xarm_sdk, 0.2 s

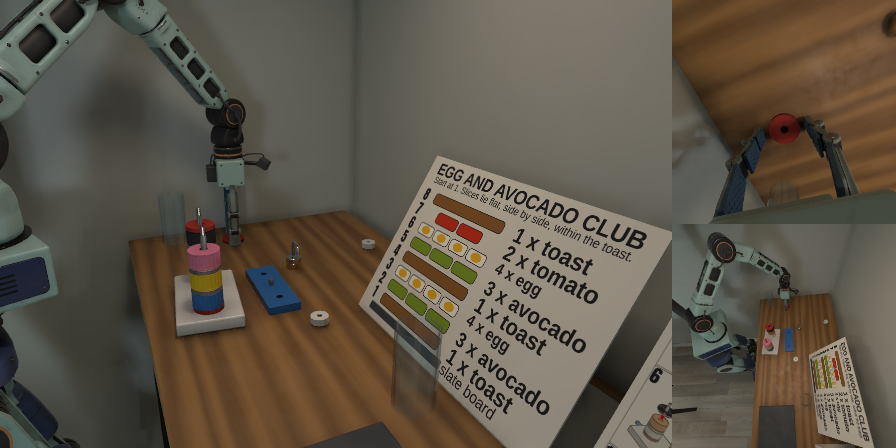R 548 94 23, -1 0 -100, -49 -87 1, 68. Base. Camera -108 -864 452, 68 65 -34, 69 -73 1
arm.set_servo_cartesian([548.0, 94.3, 22.7, 179.7, 0.4, -29.2])
arm.set_gripper_position(421)
base.move(0.0, 0.0, 0.0)

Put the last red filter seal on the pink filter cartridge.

arm.set_servo_cartesian([548.0, 94.2, 23.5, 179.7, 0.3, -29.2])
arm.set_gripper_position(236)
base.move(0.0, 0.1, 0.0)
